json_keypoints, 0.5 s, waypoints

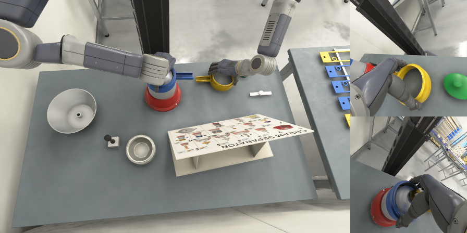R 277 -80 172, -1 -1 -100, -87 49 0, 96, tips 14 -20 119, 22 108 124, 5 106 126, -13 102 123, -28 98 105. L 298 220 32, 1 0 -100, 87 50 1, 96, tips 16 18 120, 21 -108 123, 4 -107 124, -12 -105 121, -28 -102 104. Base. Camera 655 -171 791, -30 13 -94, 34 94 2
{"right": {"points": [277.8, -78.9, 292.4, 327.5, -108.5, 172.3, 226.7, -51.1, 172.5], "thumb": [14.4, -19.9, 119.5], "index": [21.5, 107.5, 123.5], "middle": [4.7, 106.3, 125.6], "ring": [-12.5, 102.2, 122.9], "little": [-28.1, 98.5, 105.4]}, "left": {"points": [297.6, 220.0, 152.4, 348.6, 248.9, 32.7, 247.9, 191.3, 32.1], "thumb": [16.3, 17.8, 119.9], "index": [21.4, -107.8, 123.3], "middle": [4.0, -107.0, 124.4], "ring": [-12.3, -104.6, 121.2], "little": [-28.3, -101.9, 103.7]}, "base": [0.0, 0.0, 0.000]}

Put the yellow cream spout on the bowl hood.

{"right": {"points": [277.7, -78.9, 292.8, 327.4, -108.5, 172.7, 226.6, -51.0, 172.9], "thumb": [14.1, -16.3, 120.5], "index": [21.5, 102.5, 125.0], "middle": [4.5, 103.8, 126.6], "ring": [-12.5, 101.6, 123.4]}, "left": {"points": [297.1, 218.9, 174.6, 347.6, 247.6, 54.8, 247.6, 190.3, 54.4], "thumb": [15.1, -0.7, 124.1], "index": [20.2, -89.2, 128.5], "middle": [4.0, -96.2, 126.4], "ring": [-12.2, -99.2, 122.4], "little": [-28.3, -99.0, 105.6]}, "base": [0.1, -0.1, 0.000]}
